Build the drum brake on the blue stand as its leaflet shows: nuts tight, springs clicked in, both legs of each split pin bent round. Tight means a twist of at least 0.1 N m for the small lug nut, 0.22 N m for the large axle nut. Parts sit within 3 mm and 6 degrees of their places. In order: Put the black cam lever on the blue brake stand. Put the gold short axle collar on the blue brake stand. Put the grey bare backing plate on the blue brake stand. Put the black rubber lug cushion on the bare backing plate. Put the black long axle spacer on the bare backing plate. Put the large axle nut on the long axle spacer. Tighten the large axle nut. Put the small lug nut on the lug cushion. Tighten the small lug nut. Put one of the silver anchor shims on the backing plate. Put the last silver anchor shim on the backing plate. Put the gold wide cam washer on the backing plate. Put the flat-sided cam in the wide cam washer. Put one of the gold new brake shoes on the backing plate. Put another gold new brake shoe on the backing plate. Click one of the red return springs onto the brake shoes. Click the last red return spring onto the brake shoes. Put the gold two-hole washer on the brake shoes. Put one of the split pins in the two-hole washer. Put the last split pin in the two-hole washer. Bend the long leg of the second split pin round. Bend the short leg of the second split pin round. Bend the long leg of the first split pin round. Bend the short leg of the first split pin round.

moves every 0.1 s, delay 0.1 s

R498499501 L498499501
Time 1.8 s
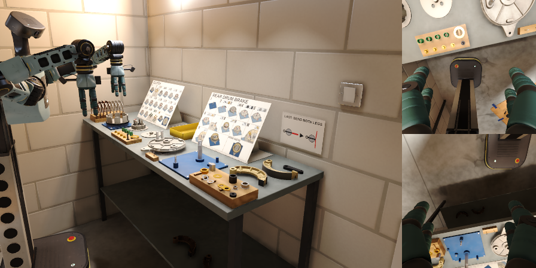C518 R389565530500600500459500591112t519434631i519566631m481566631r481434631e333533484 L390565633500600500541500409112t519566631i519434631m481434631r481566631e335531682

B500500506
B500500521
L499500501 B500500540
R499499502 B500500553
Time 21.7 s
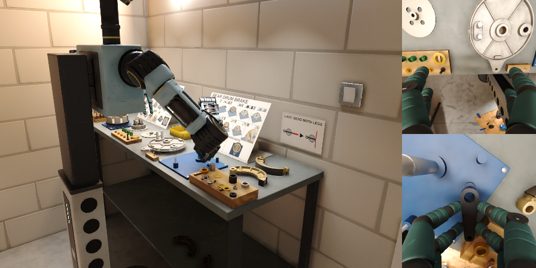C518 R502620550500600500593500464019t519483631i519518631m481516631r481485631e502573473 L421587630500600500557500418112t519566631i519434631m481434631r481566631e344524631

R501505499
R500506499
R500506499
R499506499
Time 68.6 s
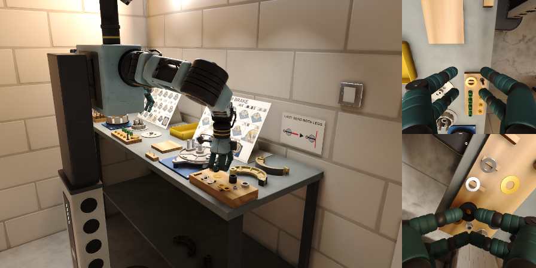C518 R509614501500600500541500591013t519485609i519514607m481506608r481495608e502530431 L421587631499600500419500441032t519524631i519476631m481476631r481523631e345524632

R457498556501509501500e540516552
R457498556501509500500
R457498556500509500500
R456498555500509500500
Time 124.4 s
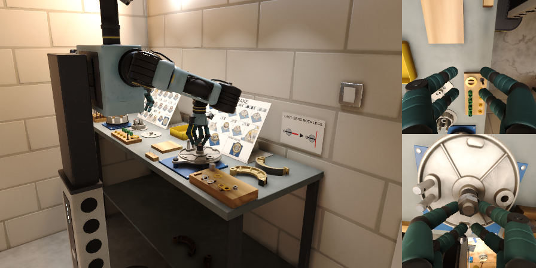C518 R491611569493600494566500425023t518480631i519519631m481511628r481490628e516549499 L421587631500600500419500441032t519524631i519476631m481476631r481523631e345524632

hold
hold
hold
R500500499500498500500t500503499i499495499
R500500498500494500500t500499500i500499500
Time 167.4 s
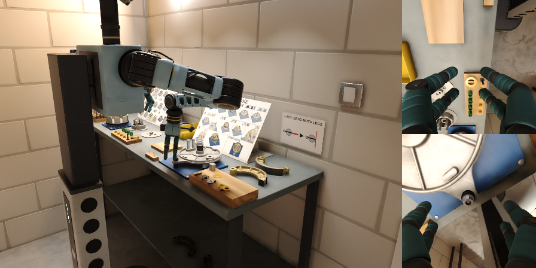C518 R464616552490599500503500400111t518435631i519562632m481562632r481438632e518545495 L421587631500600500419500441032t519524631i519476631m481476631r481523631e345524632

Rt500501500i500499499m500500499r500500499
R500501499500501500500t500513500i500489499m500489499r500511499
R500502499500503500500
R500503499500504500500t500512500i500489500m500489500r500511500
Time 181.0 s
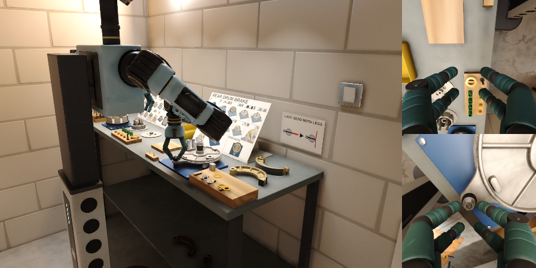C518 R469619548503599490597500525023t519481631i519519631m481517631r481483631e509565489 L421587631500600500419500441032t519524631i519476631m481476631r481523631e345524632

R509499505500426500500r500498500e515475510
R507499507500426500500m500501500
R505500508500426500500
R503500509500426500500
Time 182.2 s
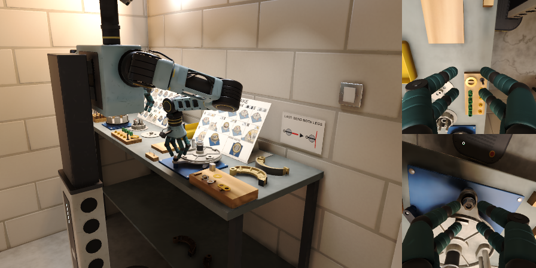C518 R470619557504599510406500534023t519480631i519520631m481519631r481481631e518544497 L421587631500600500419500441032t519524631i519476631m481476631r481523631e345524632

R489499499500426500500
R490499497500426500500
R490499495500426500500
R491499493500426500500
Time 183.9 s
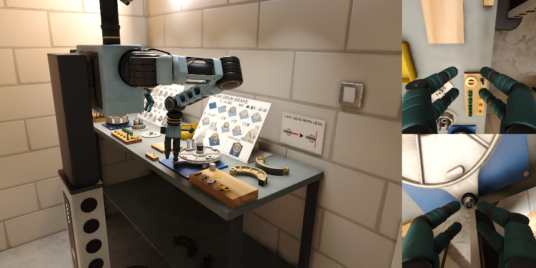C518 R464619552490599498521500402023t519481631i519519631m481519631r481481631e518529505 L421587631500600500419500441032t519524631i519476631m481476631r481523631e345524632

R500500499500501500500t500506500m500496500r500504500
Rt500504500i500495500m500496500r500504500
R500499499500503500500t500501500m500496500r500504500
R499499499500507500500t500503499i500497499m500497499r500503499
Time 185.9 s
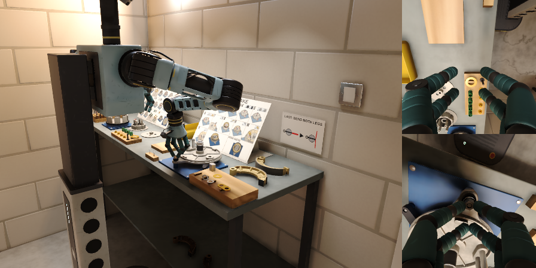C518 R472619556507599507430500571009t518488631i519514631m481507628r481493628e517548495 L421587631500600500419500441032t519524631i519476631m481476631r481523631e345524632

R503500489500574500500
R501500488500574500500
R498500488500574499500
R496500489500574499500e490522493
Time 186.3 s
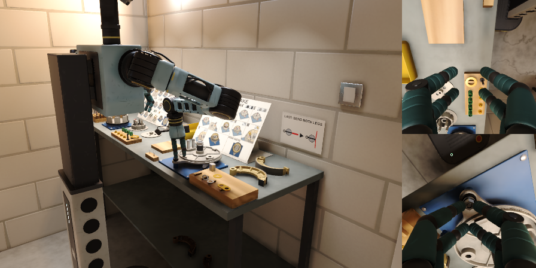C518 R473619552510600500504500600009t518488631i519513631m481507628r481493628e514555493 L421587631500600500419500441032t519524631i519476631m481476631r481523631e345524632

R495500490500574499500e489522493
R493500490501574500500e489521491
R492500492501574500500
R490500494501574500500
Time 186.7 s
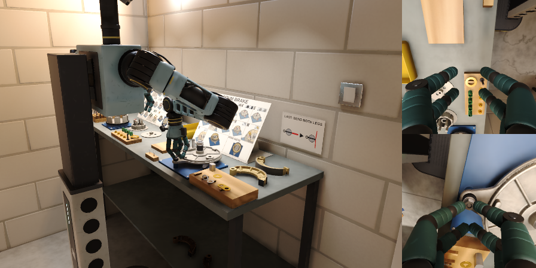C518 R471619549507599492575500566009t518488631i519513631m481507628r481493628e511562490 L421587631500600500419500441032t519524631i519476631m481476631r481523631e345524632

R489500496500574500500
R489500498500573500500
R490500499500565500500e485519492
R492500500500554500500e488514493
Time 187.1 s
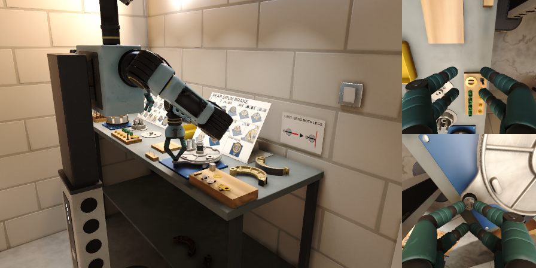C518 R467619548498599490599500483009t518488631i519514631m481507628r481493628e505570487 L421587631500600500419500441032t519524631i519476631m481476631r481523631e345524632

R495500500500536500500
hold
Ri499490496
hold
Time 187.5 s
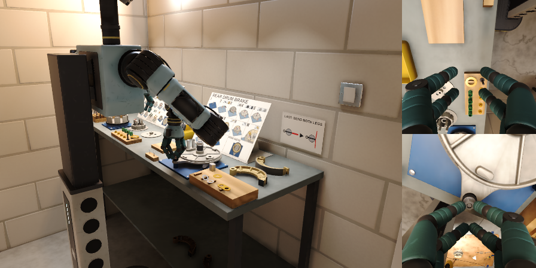C518 R466619549495599491588500453009t518488631i519514631m481507628r481493628e503572485 L421587631500600500419500441032t519524631i519476631m481476631r481523631e345524632

hold
hold
R500499498500498499500t500503499i500495498m500499500r500501500
R501499498500494499500t500501500i500501500m500501500r500501500
R502499498500483500500t500498500i500502500m500502500r500498500
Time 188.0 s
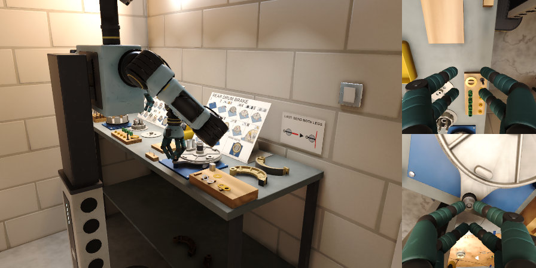C518 R466619548496599491589500455011t518487631i519514631m481507629r481493629e503572486 L421587631500600500419500441032t519524631i519476631m481476631r481523631e345524632

R504500497500469500500t500496500i500504500m500504500r500496500
R507500497500451500500t500493500i500506500m500507501r500492501
R510500499500437500500i500505500m500508502r500491502
R511499500500427500500t500497500i500502500m500507502r500493502e517476512
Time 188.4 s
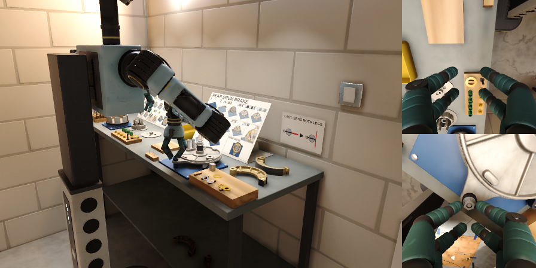C518 R468619548500600490600500498022t518481631i519519631m481513629r481486629e506569487 L421587631500600500419500441032t519524631i519476631m481476631r481523631e345524632

R511499502499423500500m500506502r500495502e518474512
R510499504500421500500m500504501r500497501e517473512
R508499506500421500500r500498500e515474511
R506499508500421500500e513474511
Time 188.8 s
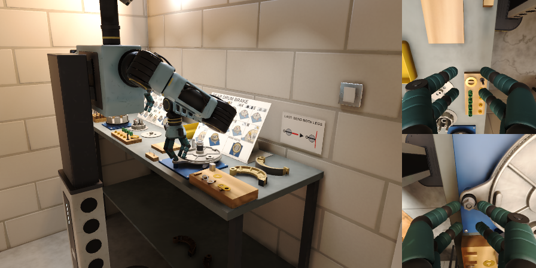C518 R472619550508599494567499574023t518480631i519520631m481519631r481482631e512560491 L421587631499600500419500441032t519524631i519476631m481476631r481523631e345524632

R504499509499421500500r500499500
R502500510499420500500
R500500510499420500500
R497500510500420500500e509475508
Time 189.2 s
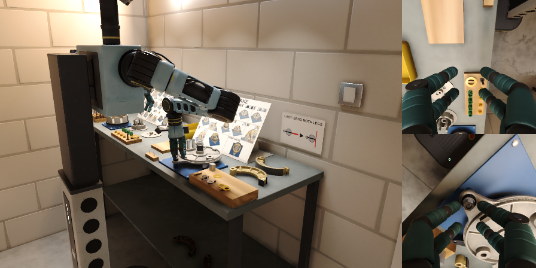C518 R473619553511599501487500599023t518480631i519520631m481519631r481481631e515553494 L421587631500600500419500441032t519524631i519476631m481476631r481523631e345524632

R495499509500421500500
R493499507500421500500
R491499506500421500500
R490499503500420500500
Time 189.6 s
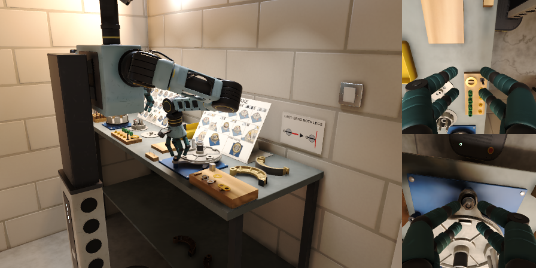C518 R471619556506599509416500554023t518480631i519520631m481519631r481481631e518545497 L421587631500600500419500441032t519524631i519476631m481476631r481523631e345524632

R489499502500420500500
R488499499500420500500e503476511
R488500497500421500500
R489500494500421500500
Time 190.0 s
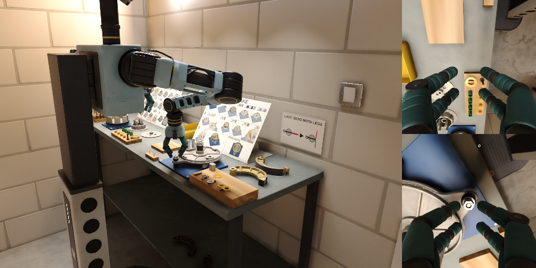C518 R466619557496599510409500459023t518480631i519520631m481519631r481481631e519538500 L421587631499600500419500441032t519524631i519476631m481476631r481523631e345524632

R491499492500420500500
R493499490500420500500
R495499489500422500500
R497500489500431500500
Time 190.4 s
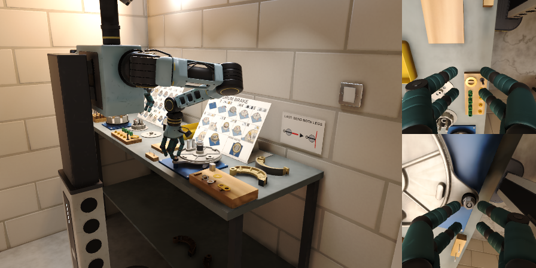C518 R464619554491599504462500407023t518480631i519520631m481519631r481481631e519532503 L421587631499600500419500441032t519524631i519476631m481476631r481523631e345524632

R498499491500444500500
R499500493500463500500
hold
hold
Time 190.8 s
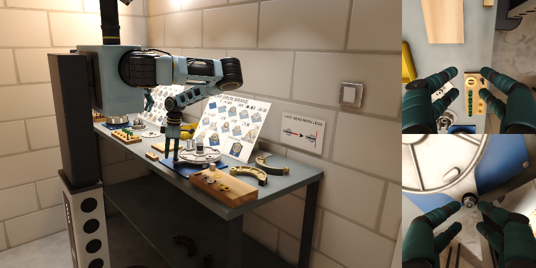C518 R464619552490599499512500401023t518480631i519520631m481519631r481481631e518530505 L421587631500600500419500441032t519524631i519476631m481476631r481523631e345524632

hold
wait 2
Rt500506500i500495500m500495500r500505500
hold
R500499499500501500500t500506500i500495500m500495500r500505500
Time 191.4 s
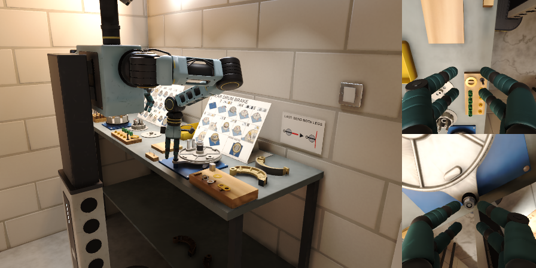C518 R464619552490599499513500401018t518483631i519518631m481517631r481483631e518529505 L421587631500600500419500441032t519524631i519476631m481476631r481523631e345524632

Rt500504500i500495500m500495500r500505500
R500499499500503500500t500503499i500496499m500496499r500504499
R500500500500507500500t500506497i500491497m500492497r500508497
R500500501500518500500t500507497i500490496m500492496r500508496e500502499
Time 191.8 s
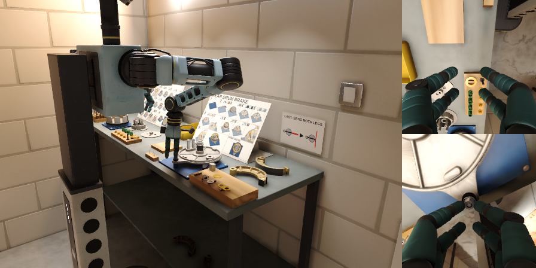C518 R464619552489599499511500401011t518487631i519514631m481512631r481488631e518530505 L421587631500600500419500441032t519524631i519476631m481476631r481523631e345524632

R500500503500531500500t500507497i500490496m500492497r500507497
R501499506500549500500i500490496
R503500507500564500500m500497499
R505500508501573500500
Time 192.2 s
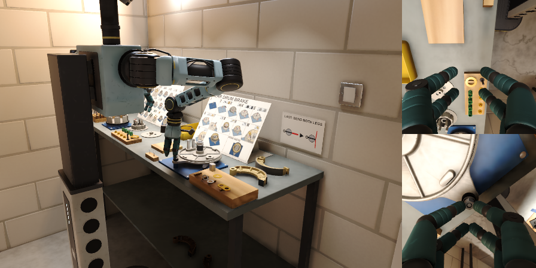C518 R464619554490599503466500406009t518488631i519513631m481506629r481493628e519532503 L421587631500600500419500441032t519524631i519476631m481476631r481523631e345524632

R507500507501578500500
R509500505501579500500e500517490
R510499504500580500500
R510500501500579500500
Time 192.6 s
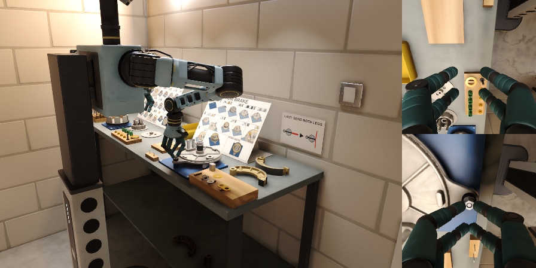C518 R466619557495599509411500454009t518488631i519513631m481506629r481493628e519538500 L421587631500600500419500441032t519524631i519476631m481476631r481523631e345524632

R511500499500579500500
R510500496501579500500
R510500494501580500500
R508500492501580500500e495522492
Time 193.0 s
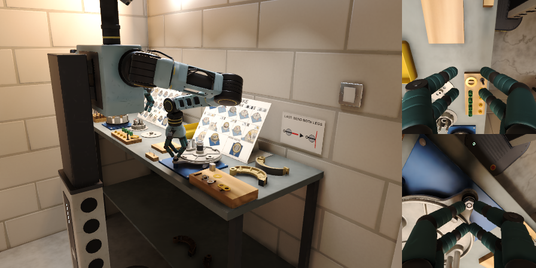C518 R470619557504599509407500538009t518488631i519513631m481506629r481493628e518545497 L421587631500600500419500441032t519524631i519476631m481476631r481523631e345524632

R507500490501580500500e494521493
R505500489500580500500
R502500488500580500500
R500500488500579500500
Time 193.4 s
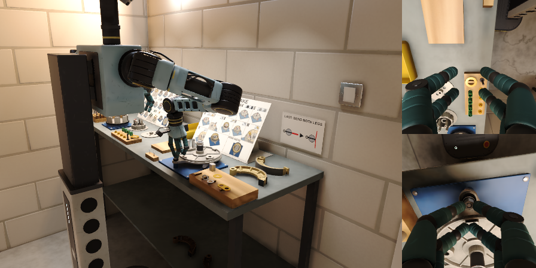C518 R473619554510599503470500595009t518488631i519513631m481506629r481493628e516552494 L421587631500600500419500441032t519524631i519476631m481476631r481523631e345524632

R498500488500579499500
R495500488500579499500e489523492
R493500489500580500500e488523491
R491500491501580500500e487523490
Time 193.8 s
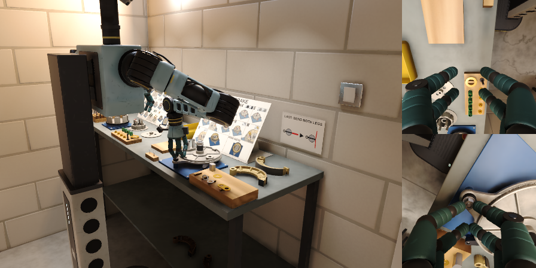C518 R472619550509599494553500585009t518488631i519513631m481506629r481493628e512560491 L421587631500600500419500441032t519524631i519476631m481476631r481523631e345524632

R490501493501580500500e485525489
R489501495500579500500e484525489
R488500497500577500500e483524490
R490500499500569500500e484521491
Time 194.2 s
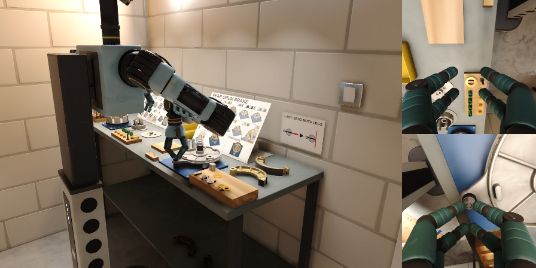C518 R469619548501599490599500514009t518488631i519513631m481506629r481493628e507567488 L421587631500600500419500441032t519524631i519476631m481476631r481523631e345524632

R492500501500556499500e486517492
R495501500500537499500
hold
R499500499
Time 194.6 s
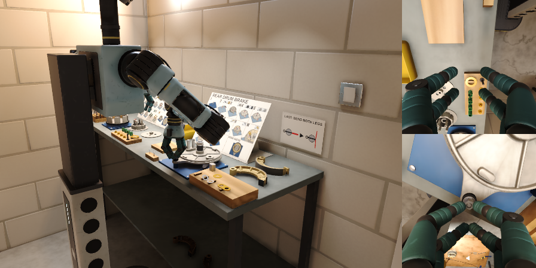C518 R466619548496599491590500456009t518488631i519513631m481506629r481493628e504572486 L421587631500600500419500441032t519524631i519476631m481476631r481523631e345524632

hold
hold
hold
R500500499500498500500t500503499i500495498m500499499r500502499
R501500498500494500500t500501500i500501500m500499500r500499500
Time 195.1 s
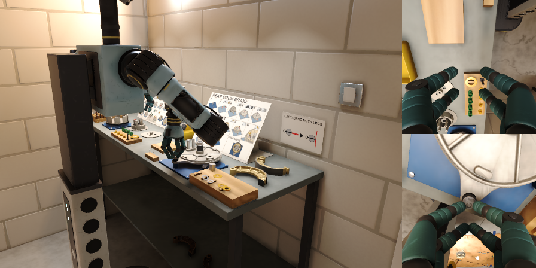C518 R466619548496599491588500453009t518488631i519513631m481506629r481493628e504572486 L421587631500600500419500441032t519524631i519476631m481476631r481523631e345524632

R502500498500483500500t500498500i500502500m500502500r500498500
R504500497500469500500t500496500i500504500m500504500r500496500
R507500498500451500500t500494500i500506500m500508501r500493501
R510500498500437500500m500509502r500492502e516479510
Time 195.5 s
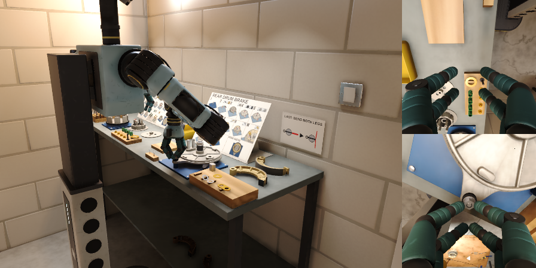C518 R467619548498599490596499473015t518485631i519516631m481509629r481490628e505570487 L421587631500600500419500441032t519524631i519476631m481476631r481523631e345524632

R511500500500427500500i500502500m500508502r500492502e518475511
R511499502500423500500e518474511
R510499504499421500500m500504501e516474511
R508499506499420500500e514475511
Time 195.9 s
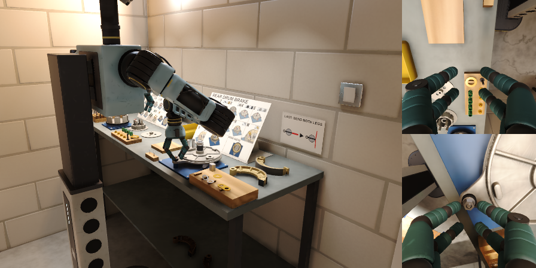C518 R470619549506600492588499548022t518481631i519519631m481517631r481482630e511562490 L421587631500600500419500441032t519524631i519476631m481476631r481523631e345524632

R506499508499420500500r500498500e513475511
R504500509499420500500e512475510
R502499510499421500500e511475509
R500499510500421500500e509475508
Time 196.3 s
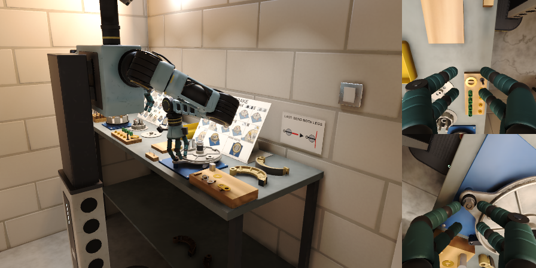C518 R473619552511599499508500600022t518481631i519519631m481519631r481480631e515554494 L421587631500600500419500441032t519524631i519476631m481476631r481523631e345524632

R497499510500421500500e508476508
R495500509500420500500e508476508
R493500507500420500500
R491499506500420500500
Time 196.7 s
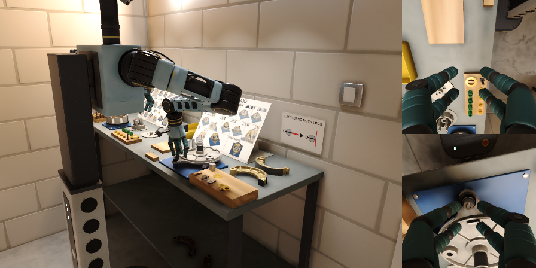C518 R471619556508599508429500570022t518481631i519519631m481519631r481480631e517547496 L421587631499600500419500441032t519524631i519476631m481476631r481523631e345524632

R489499503500421500500
R489499501500421500500
R488499499500420500500
R489499497500420500500e502476511
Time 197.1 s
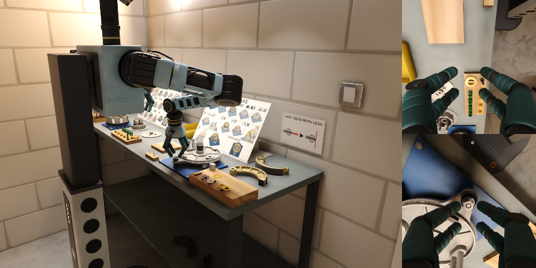C518 R468619557499599511400500491022t518481631i519519631m481519631r481480631e519540499 L421587631500600500419500441032t519524631i519476631m481476631r481523631e345524632

R490499494500420499500
R491500492500420499500
R493500490500421500500
R494499489499422500500
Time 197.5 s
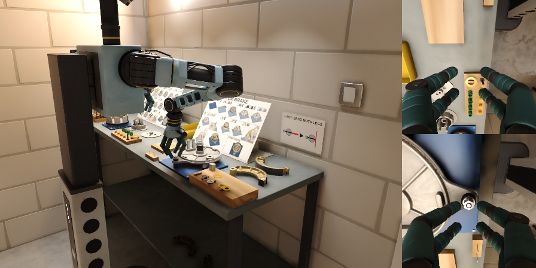C518 R465619555493599507435501424022t518481631i519519631m481519631r481480631e519533502 L421587631500600500419500441032t519524631i519476631m481476631r481523631e345524632

R497499489500431500500
R498499491500443500500
R499500494500463500500
R500500496
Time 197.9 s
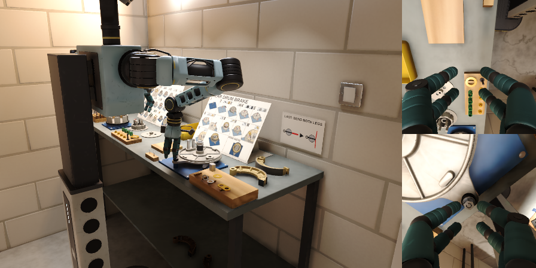C518 R464619552490599500503500400022t518481631i519519631m481519631r481480631e518529505 L421587631500600500419500441032t519524631i519476631m481476631r481523631e345524632

hold
hold
hold
hold
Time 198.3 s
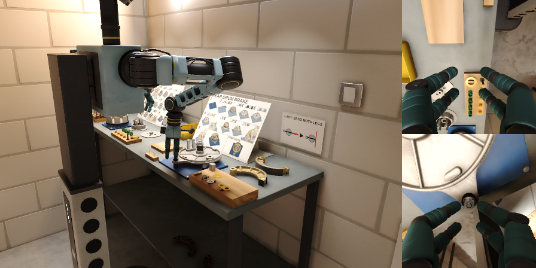C518 R464619552490599499514500401022t518481631i519519631m481519631r481480631e518529505 L421587631500600500419500441032t519524631i519476631m481476631r481523631e345524632

Rt500505500i500496500m500495500r500504500
hold
R499500499500501500500t500505500i500496500m500495500
Rt500504500i500496500m500495500r500504500
R499499499500503500500i500496500
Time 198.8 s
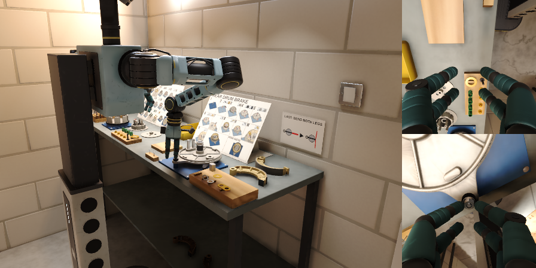C518 R464619552490599499513500401012t518486631i519515631m481514631r481484631e518529505 L421587631500600500419500441032t519524631i519476631m481476631r481523631e345524632

R500499500500507500500t501500500r500504500
R500499501500518500500t500501499i500498499m500498499r500501500
R500500503500531500500t500505498i500493497m500494497r500505498
R501500506501549500500t500508497i500490496m500491496r500507497e502508493
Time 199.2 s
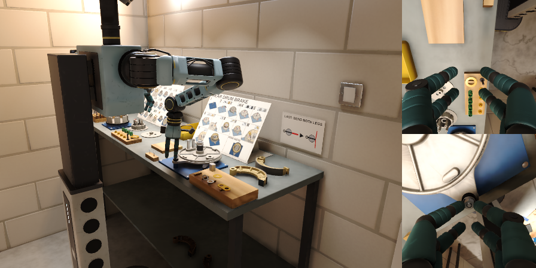C518 R464619553490599500497500400011t518487631i519514631m481510630r481487630e518530505 L421587631500600500419500441032t519524631i519476631m481476631r481523631e345524632

R502500507501563500500t500507498e502510492
R505500508501572500500
R506500507500576500500
R508500505500578501500
